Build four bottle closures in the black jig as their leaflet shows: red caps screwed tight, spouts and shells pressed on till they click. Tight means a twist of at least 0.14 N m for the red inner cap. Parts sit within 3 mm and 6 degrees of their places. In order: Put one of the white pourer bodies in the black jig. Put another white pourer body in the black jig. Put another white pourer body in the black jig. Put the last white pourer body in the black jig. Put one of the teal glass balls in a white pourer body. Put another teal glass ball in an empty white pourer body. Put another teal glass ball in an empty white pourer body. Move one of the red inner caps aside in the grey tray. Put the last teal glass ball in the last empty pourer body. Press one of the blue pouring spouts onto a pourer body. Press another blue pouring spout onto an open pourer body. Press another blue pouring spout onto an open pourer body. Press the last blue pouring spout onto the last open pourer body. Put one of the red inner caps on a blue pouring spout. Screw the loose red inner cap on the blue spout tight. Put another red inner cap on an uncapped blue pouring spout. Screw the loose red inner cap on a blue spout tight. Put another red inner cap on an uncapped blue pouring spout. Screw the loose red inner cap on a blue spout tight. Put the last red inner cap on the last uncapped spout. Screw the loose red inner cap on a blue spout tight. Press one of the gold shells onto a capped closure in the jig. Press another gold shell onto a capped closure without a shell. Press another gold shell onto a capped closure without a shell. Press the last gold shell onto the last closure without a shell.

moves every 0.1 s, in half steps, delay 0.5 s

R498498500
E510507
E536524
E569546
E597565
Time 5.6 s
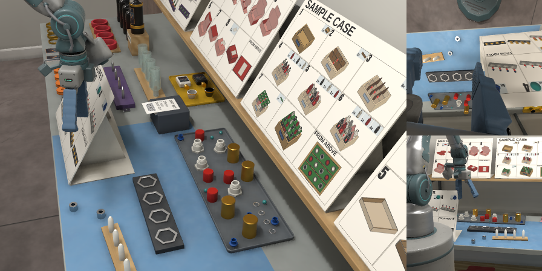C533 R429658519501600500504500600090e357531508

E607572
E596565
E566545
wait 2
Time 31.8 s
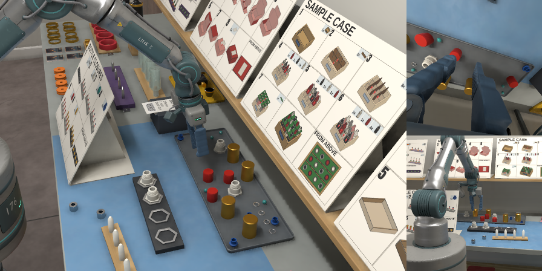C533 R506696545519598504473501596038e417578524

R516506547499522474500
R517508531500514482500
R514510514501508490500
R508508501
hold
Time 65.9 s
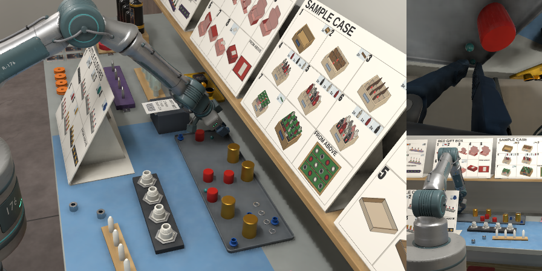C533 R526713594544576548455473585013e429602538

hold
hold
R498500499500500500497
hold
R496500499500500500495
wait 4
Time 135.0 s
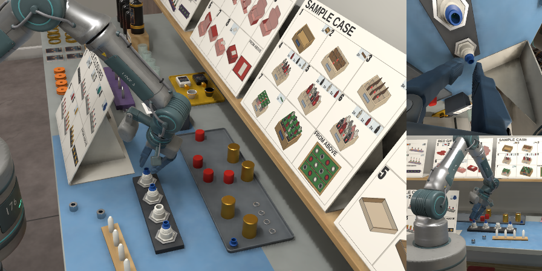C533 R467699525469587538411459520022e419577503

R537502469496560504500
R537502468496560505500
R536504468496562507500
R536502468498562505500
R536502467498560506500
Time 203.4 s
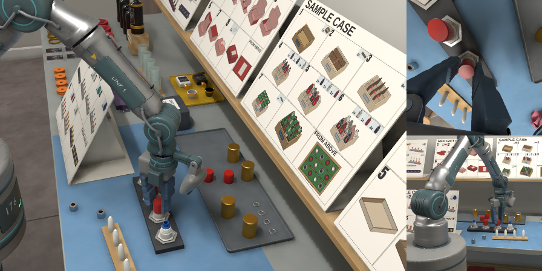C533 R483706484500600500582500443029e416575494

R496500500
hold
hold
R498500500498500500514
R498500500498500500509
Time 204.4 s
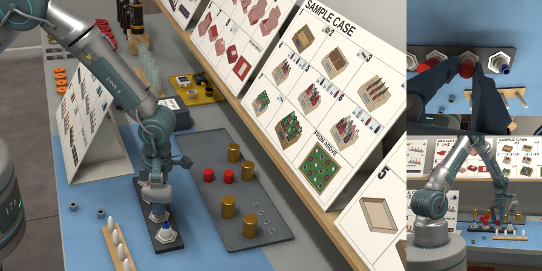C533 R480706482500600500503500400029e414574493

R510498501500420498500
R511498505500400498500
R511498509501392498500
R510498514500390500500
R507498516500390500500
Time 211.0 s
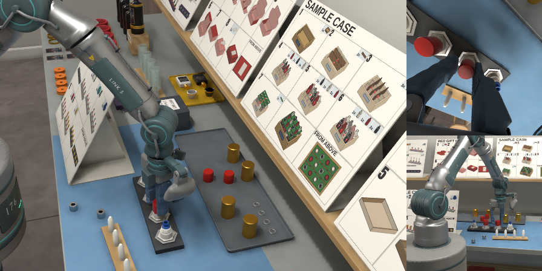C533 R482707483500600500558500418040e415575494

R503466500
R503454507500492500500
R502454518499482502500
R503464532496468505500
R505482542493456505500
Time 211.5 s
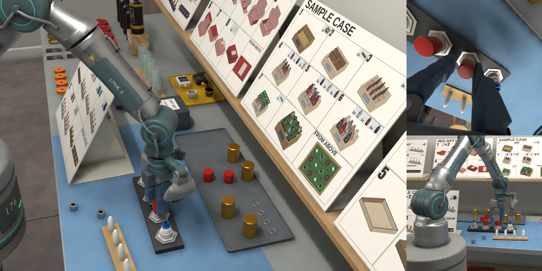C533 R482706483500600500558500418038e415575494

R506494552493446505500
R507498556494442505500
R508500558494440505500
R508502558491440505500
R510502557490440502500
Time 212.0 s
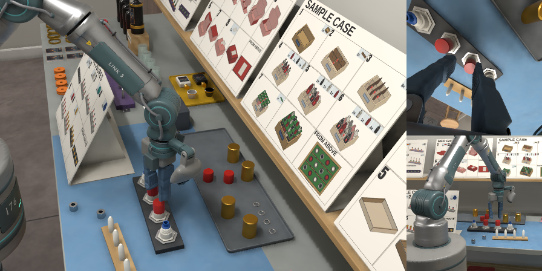C533 R483697487499600498571500429038e412571497

R513502555492440500500
R516500552492440500500
R522500548492440499500
R529500545492440498500
R533500539492440499500
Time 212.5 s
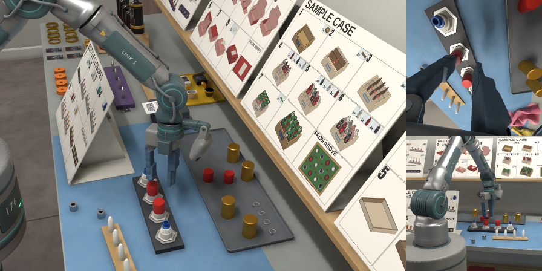C533 R486697502497599489597500476038e414572506

R538502537493440496500
R543502534493440495500
R544500532494440495500
R548500529494440494500
R551500527496440492500
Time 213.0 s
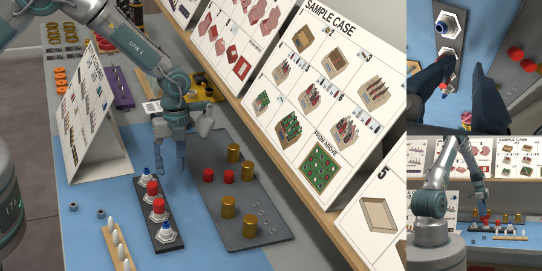C533 R492698515506598481595500530038e415574516

R553500524496440490500
R557500525497440490500
R557502524498440492500
R554500521498444492500
R549498520499448492500
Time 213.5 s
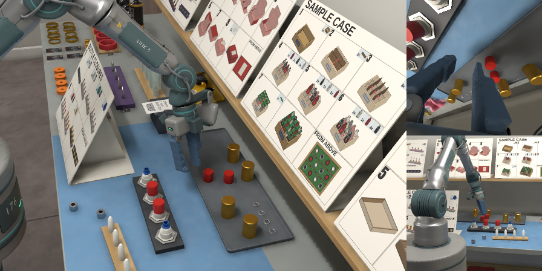C533 R504699524520596482565501576038e417577521

R541498517500456492500
R534498514501464492500
R523500511502474494500
R514498508502482496500
hold
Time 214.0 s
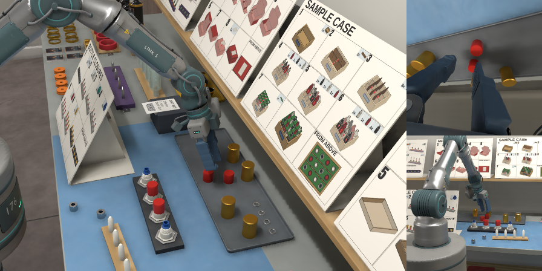C533 R519700530534594494518500598038e421582521

R500496500
hold
R498496498500498500500
hold
R498498498500500500500
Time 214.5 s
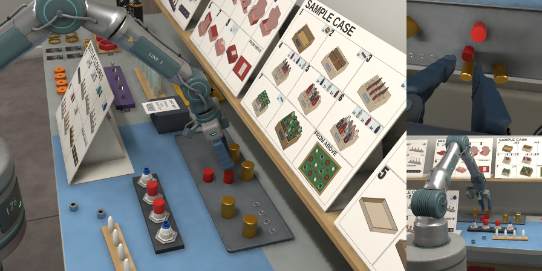C533 R526700534539592503492500600038e424585519

hold
hold
R498496500
hold
R498496498
R496496498
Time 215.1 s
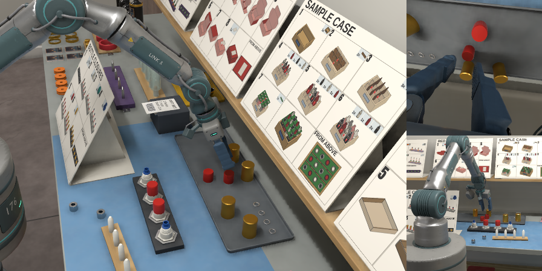C533 R526700534539592504491500600038e424585519

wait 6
R500506498
R504518496
R508532497
R510540497
R508540497
R506536497
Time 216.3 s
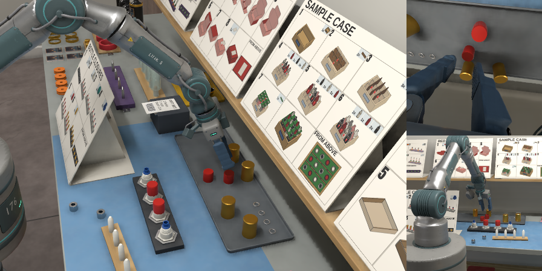C533 R526700534539592504491500600038e424585519

R506526497
R504518498
R500506498
hold
hold
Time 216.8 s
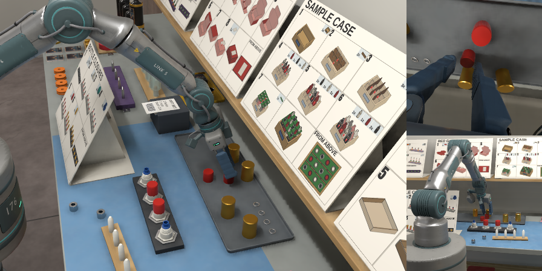C533 R528709533538592504491500600038e428591519

R498498500500500500462
hold
hold
hold
hold
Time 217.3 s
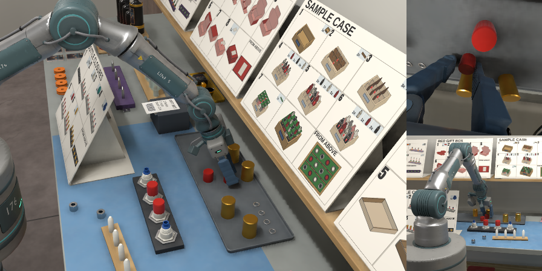C533 R530713533539592504491500600038e430595519

hold
hold
hold
R496484498
R494468497
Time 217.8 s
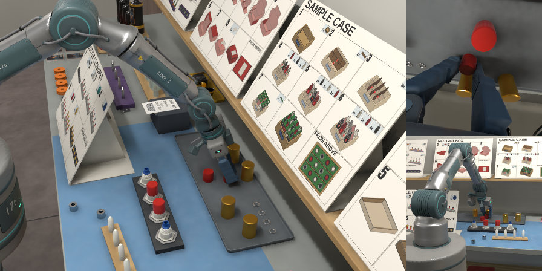C533 R530713533539592504491500600029e430595519

R485448491500496500500
R473438484500490500500
R457438464502478500500
R447448443502466500500
R440462425502456500500
R438476417501450502500
R436484413501446503500
R437486411500446500500
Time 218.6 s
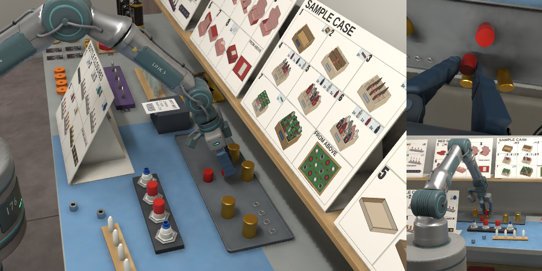C533 R527704531539592505488500599029e426588518

R434486410500446500500
R433486411502444501500
R434486411500444503500
R436486412499446501500
R435486414498448501500
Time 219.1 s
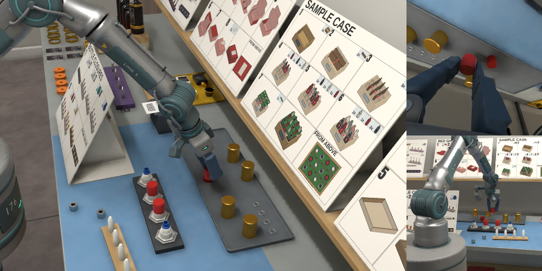C533 R512696513534592520451500587029e417575503

R438490416501448502500
R445496427501454502500
R455506440499462503500
R469516461498476501500
R483524480498486500500
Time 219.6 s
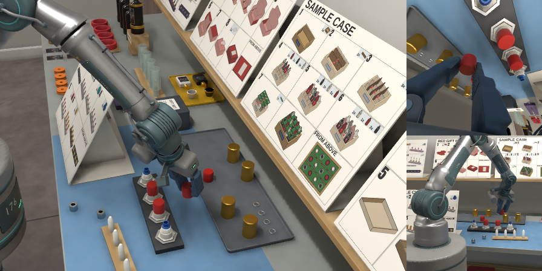C533 R495692489521592534415500553029e411572487

R492524491
R496516499
R496506501
hold
R498498502
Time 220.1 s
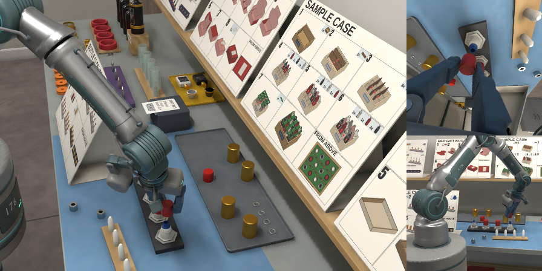C533 R483693472508592539402500520029e410574476

hold
hold
hold
hold
hold
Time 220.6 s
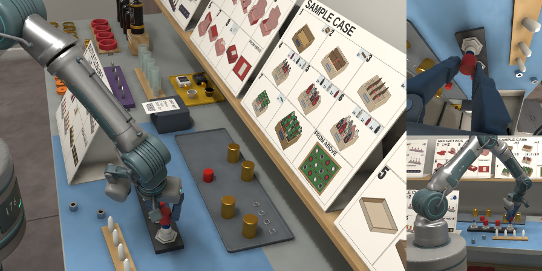C533 R482697471506592539401500517029e411576475

R498498502
R499498504
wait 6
R498504500
R500512500
R500516502
R498514502
R498506502
hold
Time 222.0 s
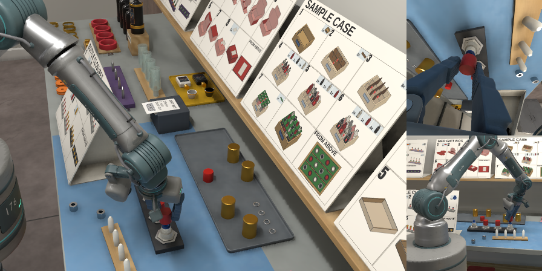C533 R482697471506592539401500517029e411576475

hold
hold
R496504503
R496510503
R498514502
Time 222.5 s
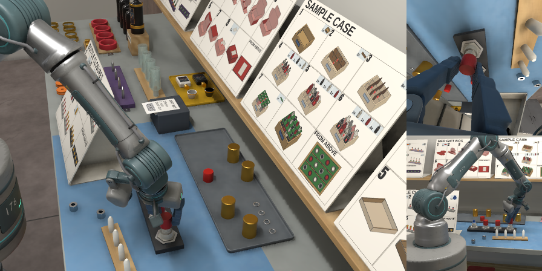C533 R482701471506592539402500517029e413578475

R498512500
R496514501
hold
R498500502
hold
hold
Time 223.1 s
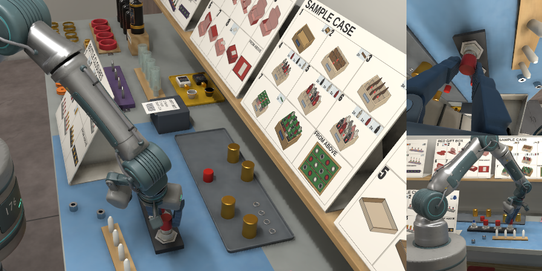C533 R482702471507592539401501517029e414579474

R498500502500508500500
R501500504500520500500
R503500505500536500500
R506500507500552500500
R506500506500560500500
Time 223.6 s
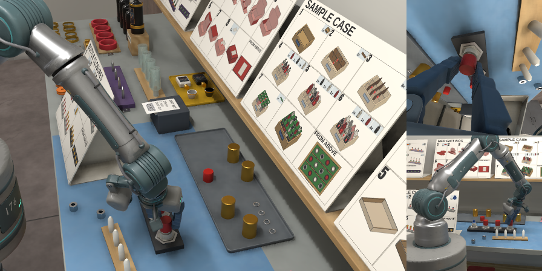C533 R482704471507592539401500517029e414580474

R509500505501562502500
R509500504501562502500
R510500503500564500500
R507500502500556500500
R506500500500542500500
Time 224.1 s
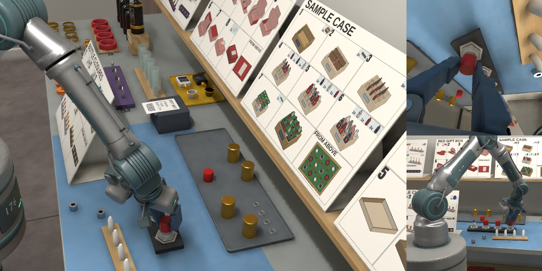C533 R484704472518592535411500545029e412577475

R503500499500526500500
hold
R498500499500504500500
hold
R497498501500500500500
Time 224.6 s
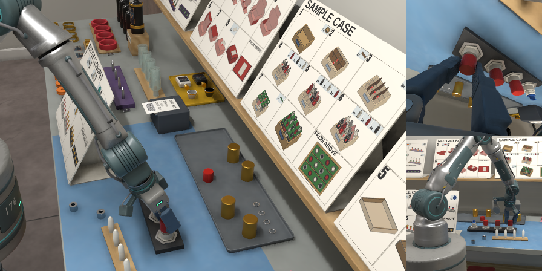C533 R486704472533592521446500584029e408571480

hold
hold
hold
hold
hold
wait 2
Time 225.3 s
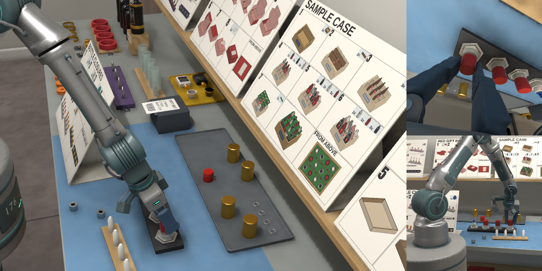C533 R486704472534592518453500588029e408571481

hold
R497498501500500500514
R497498501500500500509
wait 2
R499496502499498502500
R495498502496490507500
R490502502491478513500
R487502499484466521500
R483502496478458527500
R483500493474456528500
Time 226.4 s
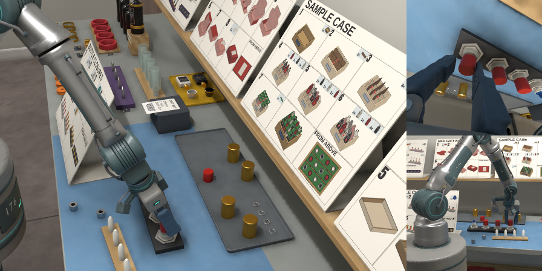C533 R486704472534592519453500588038e408571481

R485498490473458524500
R489498491479466518500
R492498494485476513500
R495498496492486506500
hold
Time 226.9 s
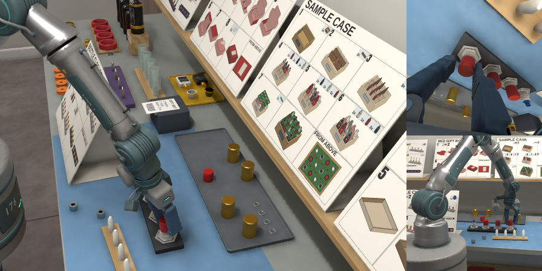C533 R484705472517597515434500575038e411573483

hold
hold
hold
hold
hold
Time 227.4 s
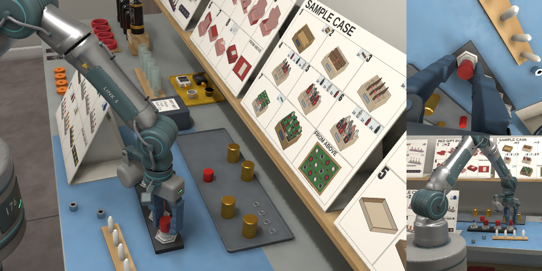C533 R482705470500600501416500555038e415575487

R501496502
R502494503500500500462
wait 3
R498498501500502500500
R498500501500506500500
R499500503500514500500
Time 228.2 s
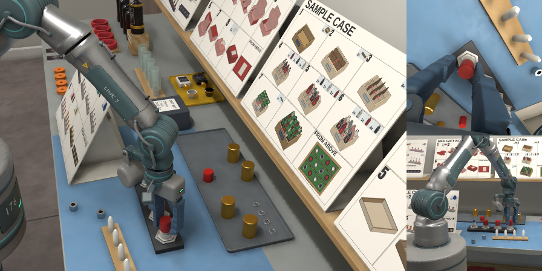C533 R482705470500600501416500555038e415575487

R501500504498532501500
R502500506498552501500
R506500508500578500500
R509500508499600499500
R510500507498612499500
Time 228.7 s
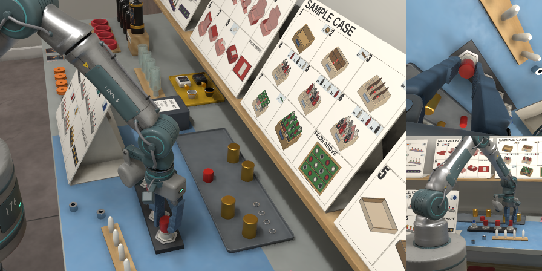C533 R482705470500600501417500556029e415575487

R512500503498614499500
R512500500500614500500
R512500498500614500500
R511500496498614498500
R509500491497614499500
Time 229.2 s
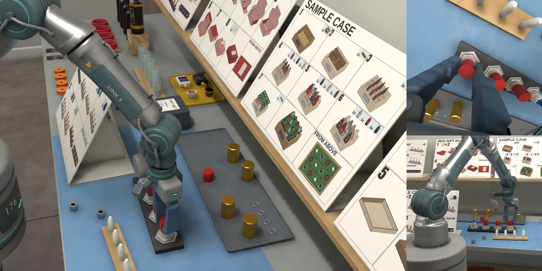C533 R484705471500600500460500592029e416576488

R507500490499614498500
R505500488499614499500
R501500487498612499500
R499500485498612499500
R496500485498614500500
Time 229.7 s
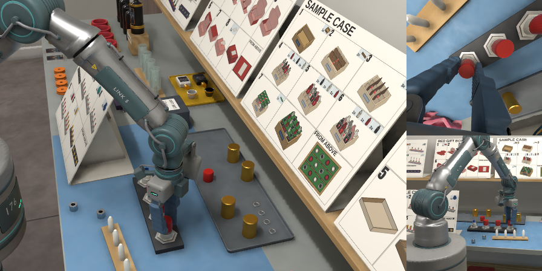C533 R488705471500600500559500581029e418578488

R493500487498614502500
R490500488498614501500
R488500491496614502500
R485500492497614503500
R484500495499610502500
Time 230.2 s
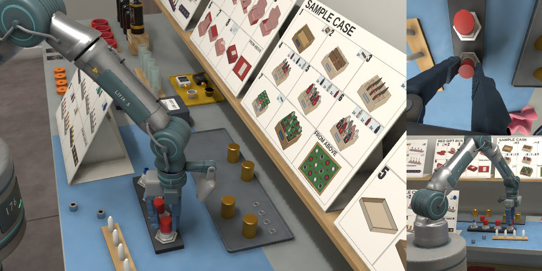C533 R489705468501600500600500492029e418579486

R486500498498590499500
R487500501498566499500
R492500501500536502500
R496500502500514502500
hold
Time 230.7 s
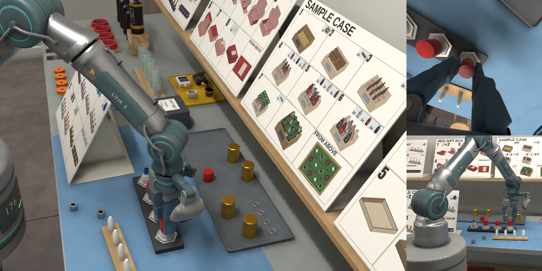C533 R487705464500600500544500410029e417579484

hold
R498500500500498500515
R498500500500498500509
hold
hold
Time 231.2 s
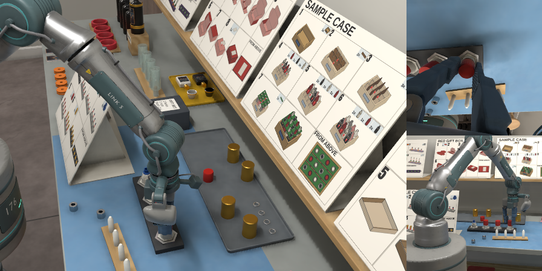C533 R485705464500600500494500400029e417578484

R498496502500496500500
R500496500500476500500
R504498500500452500500
R510498500502422498500
R514498504502398498500
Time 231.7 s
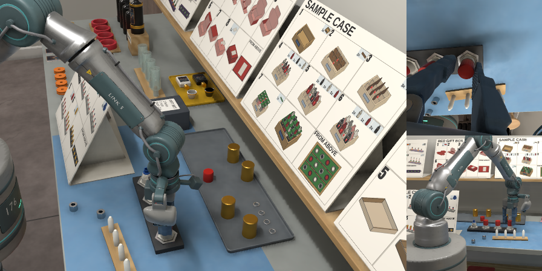C533 R485706464500600500494500400038e417578484

R513496506501388498500
R512496513500386500500
R509496515501384498500
R507498518502384499500
R500498518502386499500
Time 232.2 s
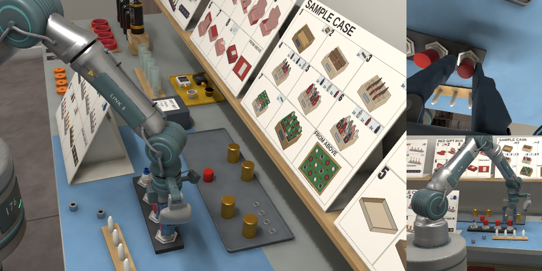C533 R487706464500600500536500407038e417579484

R499496519502386499500
R495496518502386500500
R491498517500386500500
R488498515500386500500
R487496513502384501500
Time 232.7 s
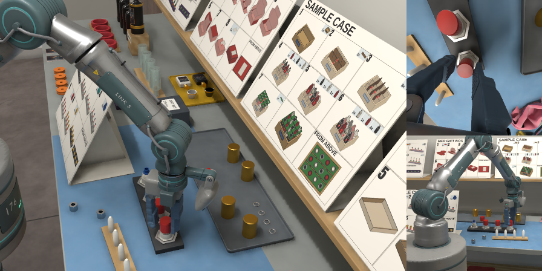C533 R490706467500600500599500484038e419580485

R485496510503384500500
R481498508502386499500
R479498502502386499500
R482496499500386500500
R482498495500386500500
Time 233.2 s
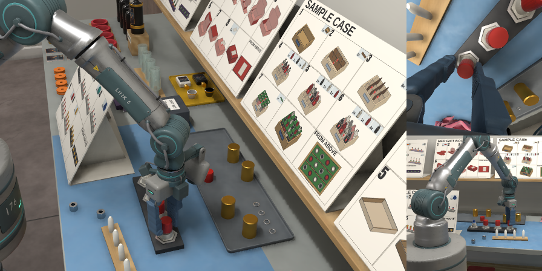C533 R488706471500600500563500577038e418579488

R483498494502388501500
R486498493502408501500
R491498495500434500500
R494498497499464501500
hold
